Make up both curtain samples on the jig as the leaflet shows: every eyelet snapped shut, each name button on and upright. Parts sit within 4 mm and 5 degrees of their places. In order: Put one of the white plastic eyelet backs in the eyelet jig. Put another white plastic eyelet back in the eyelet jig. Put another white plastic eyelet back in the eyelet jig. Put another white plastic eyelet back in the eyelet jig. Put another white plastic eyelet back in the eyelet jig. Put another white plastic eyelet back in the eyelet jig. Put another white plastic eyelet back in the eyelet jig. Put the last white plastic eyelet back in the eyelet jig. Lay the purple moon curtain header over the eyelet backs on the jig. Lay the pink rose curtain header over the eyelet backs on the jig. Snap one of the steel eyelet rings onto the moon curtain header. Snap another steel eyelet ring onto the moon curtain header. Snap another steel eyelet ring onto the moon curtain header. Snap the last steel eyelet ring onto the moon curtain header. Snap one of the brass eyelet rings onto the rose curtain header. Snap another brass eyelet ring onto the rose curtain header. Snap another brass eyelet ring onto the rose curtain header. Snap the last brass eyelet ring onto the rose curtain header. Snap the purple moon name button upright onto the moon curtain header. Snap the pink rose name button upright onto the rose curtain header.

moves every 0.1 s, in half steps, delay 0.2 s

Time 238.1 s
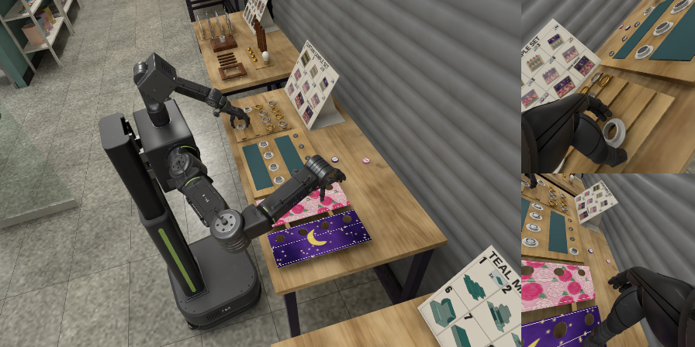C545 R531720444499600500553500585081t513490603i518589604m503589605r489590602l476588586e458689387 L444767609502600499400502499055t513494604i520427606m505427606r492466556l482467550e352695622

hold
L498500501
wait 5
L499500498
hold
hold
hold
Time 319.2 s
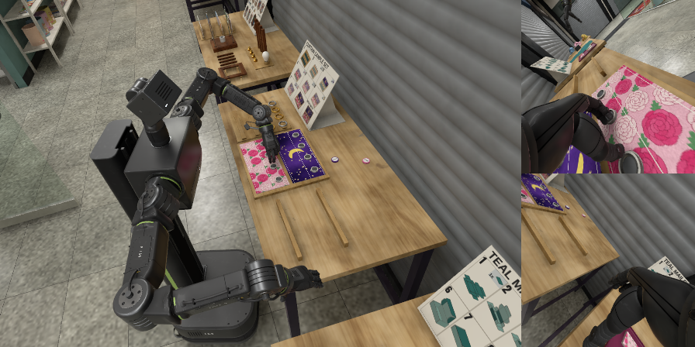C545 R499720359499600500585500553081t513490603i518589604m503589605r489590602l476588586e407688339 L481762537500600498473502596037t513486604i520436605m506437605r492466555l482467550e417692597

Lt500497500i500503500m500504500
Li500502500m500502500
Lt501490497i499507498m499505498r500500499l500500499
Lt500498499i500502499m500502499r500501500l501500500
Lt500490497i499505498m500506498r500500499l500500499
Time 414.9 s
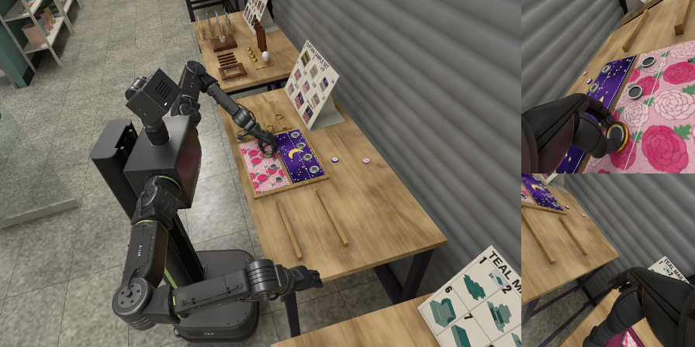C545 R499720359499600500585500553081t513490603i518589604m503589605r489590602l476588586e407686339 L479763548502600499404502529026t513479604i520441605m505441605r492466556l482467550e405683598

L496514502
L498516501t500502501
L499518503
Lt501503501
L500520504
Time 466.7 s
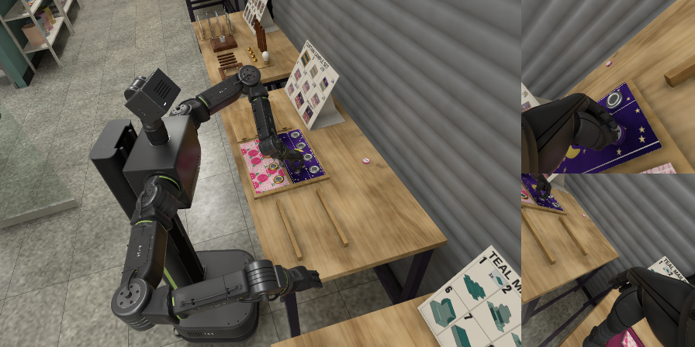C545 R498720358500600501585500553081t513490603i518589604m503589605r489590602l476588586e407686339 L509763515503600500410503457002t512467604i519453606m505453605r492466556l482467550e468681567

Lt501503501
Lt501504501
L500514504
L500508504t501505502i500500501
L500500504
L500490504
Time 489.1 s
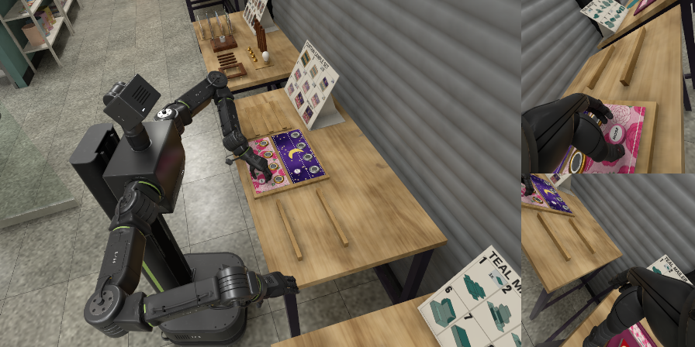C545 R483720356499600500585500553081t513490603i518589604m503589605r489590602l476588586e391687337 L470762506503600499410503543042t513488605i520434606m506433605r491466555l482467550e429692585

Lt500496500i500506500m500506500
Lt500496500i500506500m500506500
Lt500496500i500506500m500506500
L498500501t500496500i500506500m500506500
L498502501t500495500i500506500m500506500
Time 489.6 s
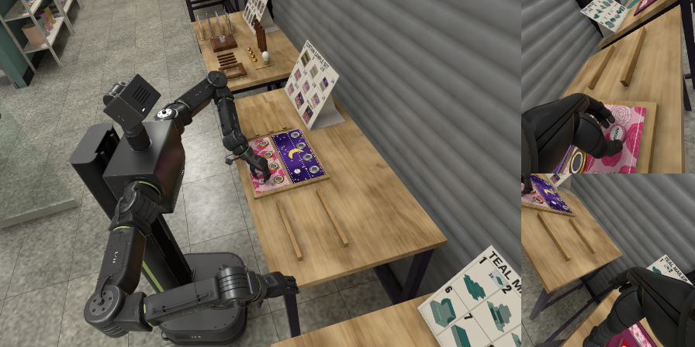C545 R483720356499600500585500553081t513490603i518589604m503589605r489590602l476588586e391687337 L470761506503600499410503543025t513481605i520443606m506443606r491466555l482467550e429692585

L498506501t500495500i500506500m500506500
L498506501t500495500i500505500m500505500
L498508501t500495500
L498508501t500495500
L498508501t500497499i499502499m500502499
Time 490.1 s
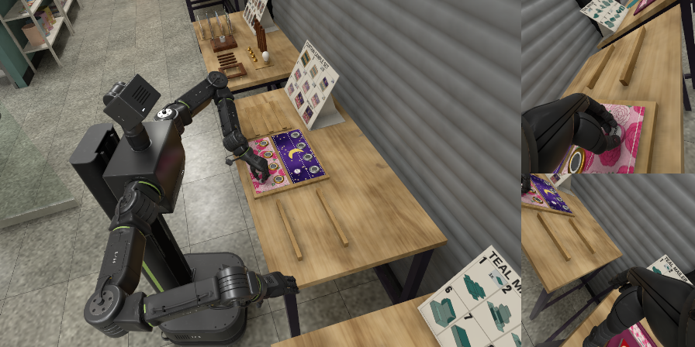C545 R483720356499600500585500553081t513490603i518589604m503589605r489590602l476588586e391687337 L470762506502600499410503543009t513474605i520452606m506452606r491466555l482467550e429692585

L499512503t501489497i499505498m499505498r500500499l500500499
L501514502t500496500i500499500m499500500r500501500l501500500
L501516502t500496500m500498501r500500501
Lr500500501l500500501
L504518503t501496499i500499500
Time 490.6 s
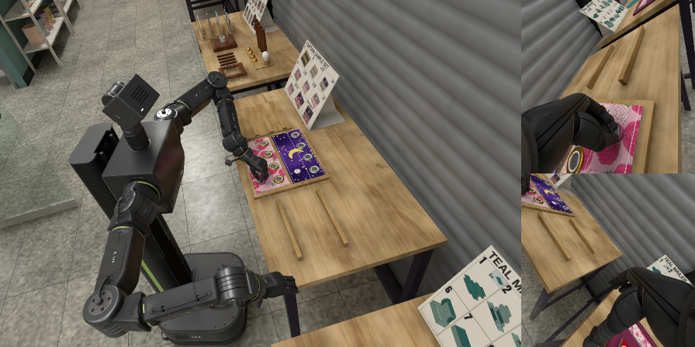C545 R483720356500600500585500553081t513490603i518589604m503589605r489590602l476588586e392687337 L470763506502600499410503543004t512470605i520454605m505455605r492467555l482467550e430692585

hold
Lt502496500
Lt502495499
hold
L504512504t503495499
L504504504
L504496504t503494499
L504486503
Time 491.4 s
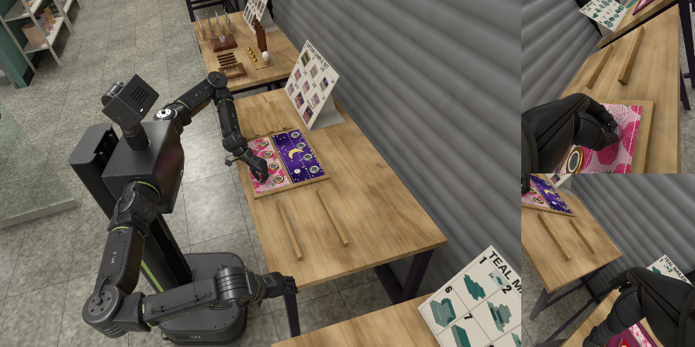C545 R482720356500600501585500553081t513490603i518589604m503589605r489590602l476588586e392687337 L469763505502600499410502543005t512470605i520453605m505453606r492466556l482467550e430692585

L501476502
L496470502t499501500
L496474500500500500500t499503500
L496482500
Lt499502500
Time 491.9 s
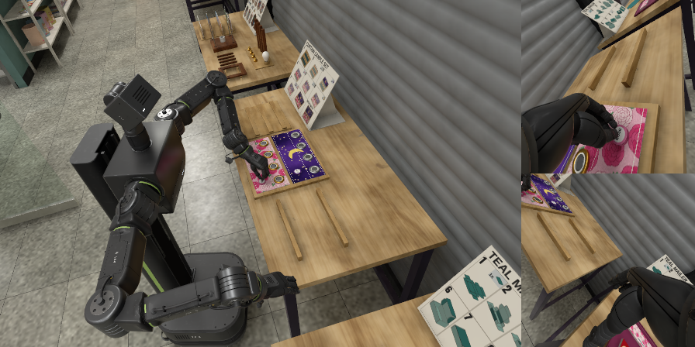C545 R483720356499600500585500553081t513490603i518589604m503589605r489590602l476588586e392687336 L470759506502600499410503543000t514466604i520453605m505453606r492466556l482467550e429691586

hold
hold
L498498501
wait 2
L498502501t500507500i500494500m500494499
Lt500512500i500488500m500488499
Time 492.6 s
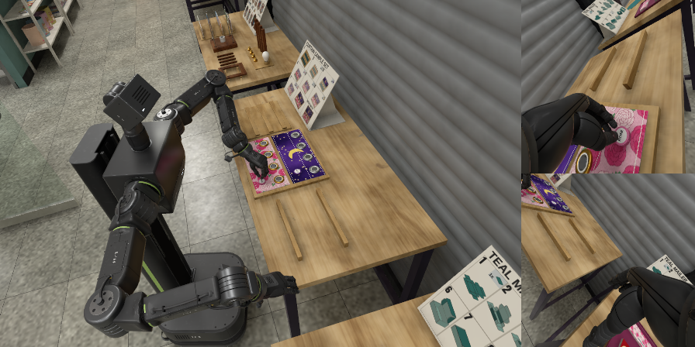C545 R483720356499600500585500553081t513490603i518589604m503589605r489590602l476588586e391687337 L470758506502600499410502543003t513468604i520453605m505453606r492466556l482467550e428691586

L500506500t500516500i500484500m500484500
L500508500t500514500i500486500m500486500
L500512500i500492500m500492500
L500516500
L499518498
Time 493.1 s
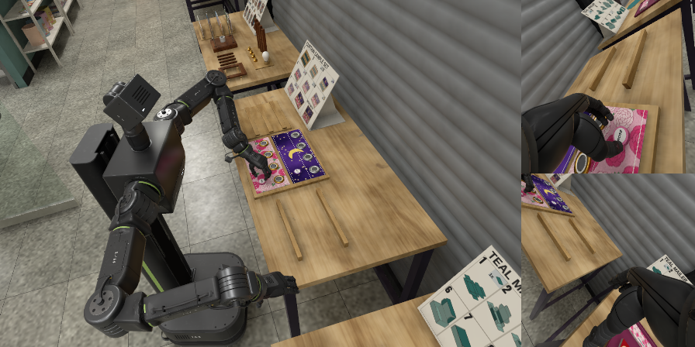C545 R483720356499600500585500553081t513490603i518589604m503589605r489590602l476588586e391687337 L470759505502600499410502543038t513485604i520435605m505435605r492466556l482467550e429691586

L501520497
L499518498e512504492
L497518499
L498514501
L496512502
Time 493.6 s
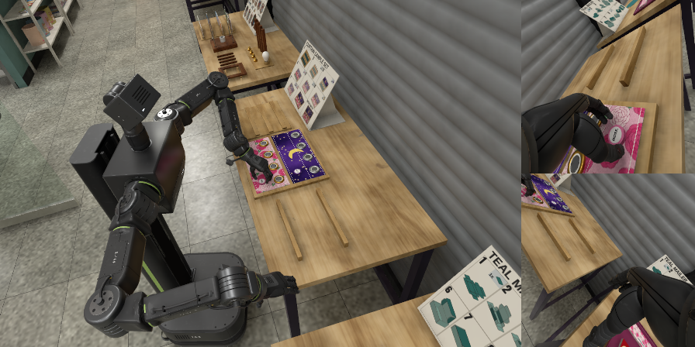C545 R483720356499600500585500553081t513490603i518589604m503589605r489590602l476588586e391687337 L471763505502600499410502543042t513488604i520434605m505434605r492466556l482467550e431692584

L499508503
hold
L498504501
L498502501
hold
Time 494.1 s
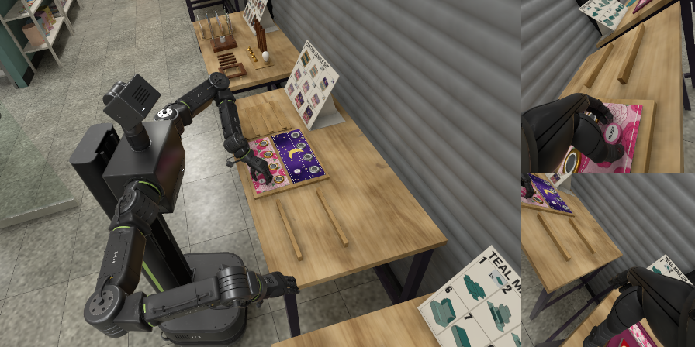C545 R483720356499600500585500553081t513490603i518589604m503589605r489590602l476588586e391687337 L471765505502600499410502543042t513488604i520434605m505434605r492466556l482467550e431693584

hold
Lt500495500i500505500m500505500
hold
Li500505500m500505500
Lt500496500i500504500m500504500
Lt500496500i500503500
hold
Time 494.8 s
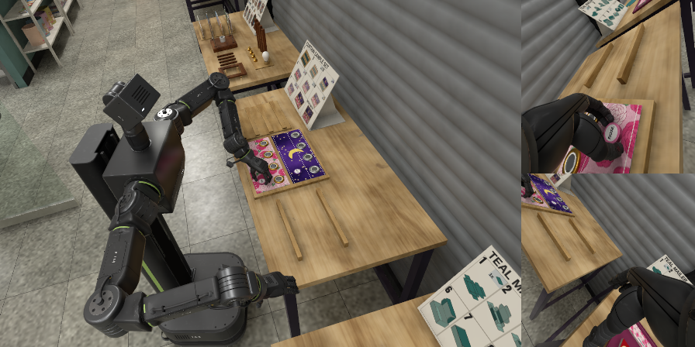C545 R483720356499600500585500553081t513490603i518589604m503589605r489590602l476588586e392687337 L470765505502600499410502543033t512485604i520440605m505440605r492466556l482467550e431693584

Lt500495500m500500501
Lt500499500m500501500
Lt501496499i500502499m500502499r500500498l500500498
Lt501495500i500503500m500503499
Lt501495500i500502500r500500497
Ll501500498
Li500502499m500503499r500500498
Lt500495499r500499498l500499498
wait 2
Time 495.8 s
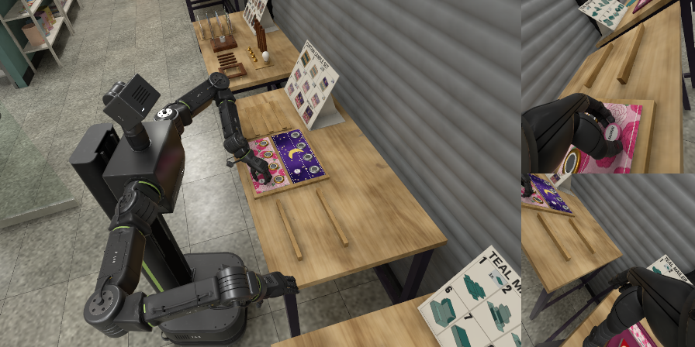C545 R483720356499600500585500553081t513490603i518589604m503589605r489590602l476588586e392687337 L471765505502600499410502543028t512482605i520443605m506441605r492466552l482467547e431693584

L498500501
L498498501
hold
L498496501
L498494501
hold
L498494501
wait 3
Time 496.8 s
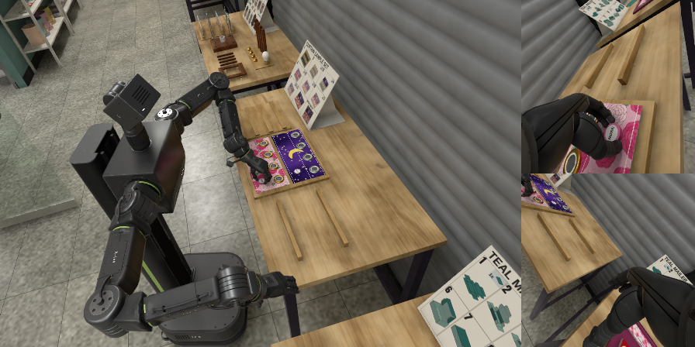C545 R483720356499600500585500553081t513490603i518589604m503589605r489590602l476588586e391687337 L471764505502600499410502543027t512482604i520443605m506441605r492465551l482466546e431693584

hold
L498500501
L498502501
L498504501
L498504501
hold
L498502501
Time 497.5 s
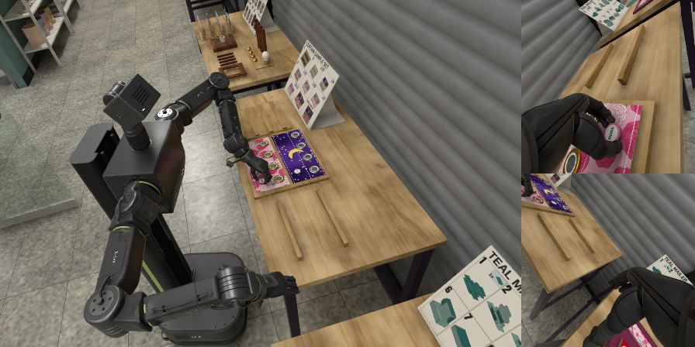C545 R483720356499600500585500553081t513490603i518589604m503589605r489590602l476588586e391687337 L471764505502600499410502543027t512482604i520443605m506441605r492465551l482466546e431693584

Lt501495499i499502500
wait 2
Lt501498500i500501500m500502500
Lt499500500i501500500m500501500
Lt500501500i500499500m500499500
Lt500502500i500498500m500498500
Lt500502500i500497500m500497500
Lt500503500i500497500m500497500
Lt500509500i500491500m500491500r500500502l500500501
Lt500511500i500491500r500501502l500501502
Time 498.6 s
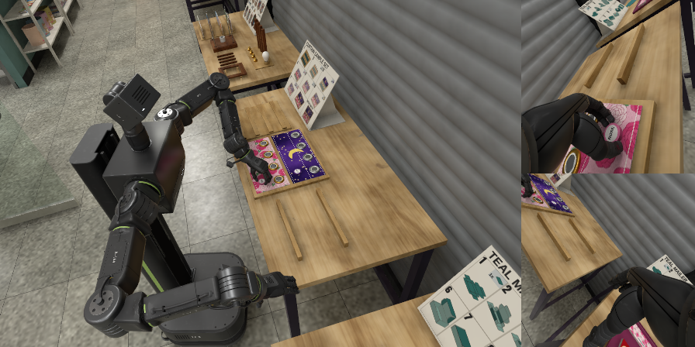C545 R483720356499600500585500553081t513490603i518589604m503589605r489590602l476588586e391687337 L471765505502600499410502543031t512484604i520441605m506439605r492465551l482466546e431693584

Lt501510500r500501503l500501502
Lr500500502l500501502
Lt501500500r500500502l500500502
Lt500497500
L499496503
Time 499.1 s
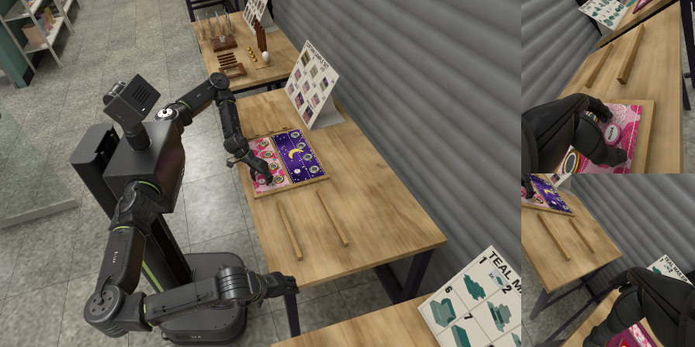C545 R483720356499600500585500553081t513490603i518589604m503589605r489590602l476588586e391687337 L471765505502600499410502543052t513495604i520431605m506430605r492466555l482467549e431693584

L499492503t499497500
L499486503
L498480501
L496470502t500499500
L497462504
L495450509
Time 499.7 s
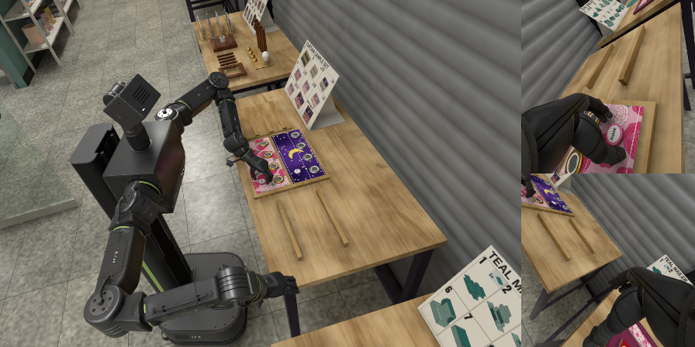C545 R483720356499600500585500553081t513490603i518589604m503589605r489590602l476588586e391687337 L471763505502600499410502543049t512492604i520431605m506430605r492466555l482467550e430693584

L494442514
L495452512
hold
hold
hold
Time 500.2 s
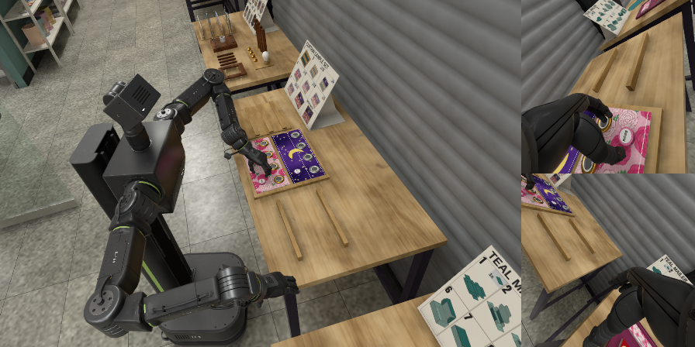C545 R483720356499600500585500553081t513490603i518589604m503589605r489590602l476588586e391687337 L470753507502600499410502543048t512491604i520431605m506430605r492466555l482467550e426689587

hold
hold
L499498503
R498490501 L499492503e502486499
R498478501 L499478503e502472499
R498462501e503464501 L498462501e504456498
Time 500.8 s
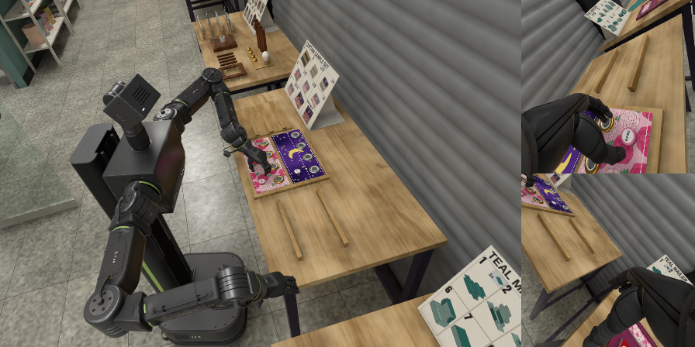C545 R483720356499600500585500553081t513490603i518589604m503589605r489590602l476588586e391687337 L470752507502600499410502543048t512491604i520431605m506430605r492466555l482467550e425689587

R496446502e503454501 L496446502e500448500
R496432502e504448500 L498432501e498442501
R498430501e504444500 L498432501e498440501
R498438501e504444500 L498438501e500444500
R498444501e503444501 L498444501e502446499
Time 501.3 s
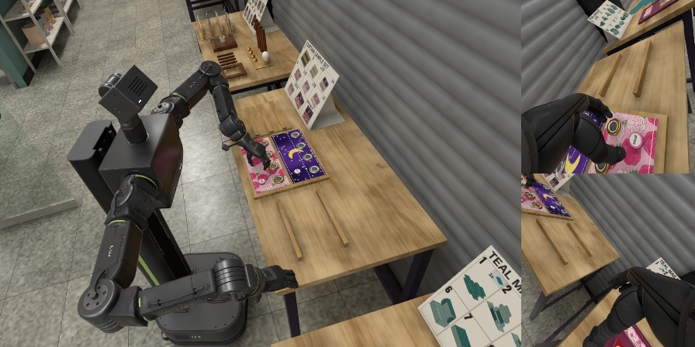C545 R483709356500600500585500553081t513490603i518589604m503589605r489590602l476588586e392678337 L470741507502600499410502543048t512491604i520431605m506430605r492466555l482467550e425678587

R499446503e502444499 L498446501e502446499
R497442504e503444501 L498444501e502444499
R496444502e502444499 L498446501e502444499
R496442502e502444499 L496444502e502444499
R498444501e502444499 L496444502e502444499
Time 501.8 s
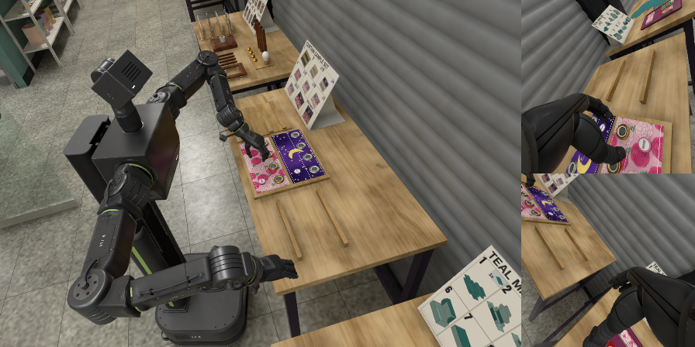C545 R483699356499600500585500553081t513490603i518589604m503589605r489590602l476588586e392669337 L470731507502600499410502543048t512491604i520431605m506430605r492466555l482467550e425669587

R498446501e502444499 L498446501e502444499
R498454501e500444500 L498454501e504448498
R498470501 L498470501
hold
hold
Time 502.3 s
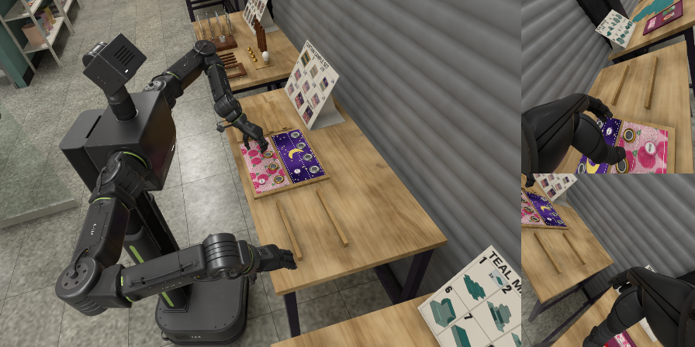C545 R483689356499600500585500553081t513490603i518589604m503589605r489590602l476588586e392657337 L470721507502600499410502543048t512491604i520431605m506430605r492466555l482467550e425658587

hold
hold
hold
hold
hold
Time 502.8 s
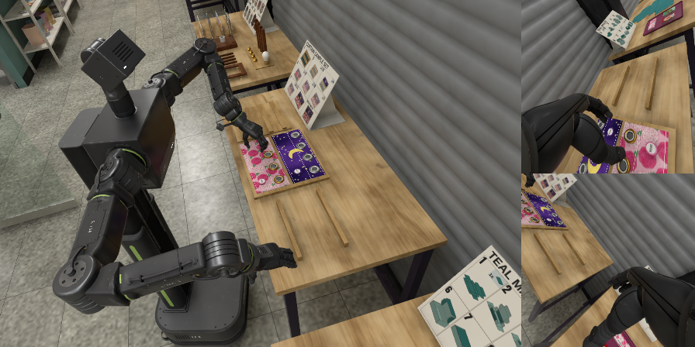C545 R483688356499600500585500553081t513490603i518589604m503589605r489590602l476588586e392655337 L470720507502600499410502543048t512491604i520431605m506430605r492466555l482467550e425656587

hold
hold
hold
hold
hold
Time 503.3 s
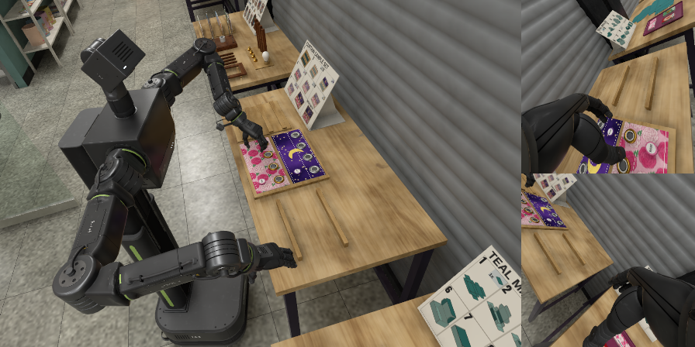C545 R483688356499600500585500553081t513490603i518589604m503589605r489590602l476588586e392655337 L470720507502600499410502543048t512491604i520431605m506430605r492466555l482467550e425656587

done
